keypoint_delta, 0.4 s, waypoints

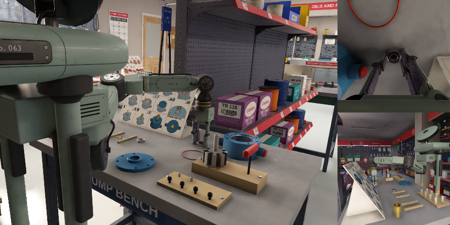R 149 377 1058, 0 100 0, -79 0 61, 33. Base. Camera 399, 1 24 97, 100 -3 0

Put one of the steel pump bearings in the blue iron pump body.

R516428496492499506506499495 B500500500
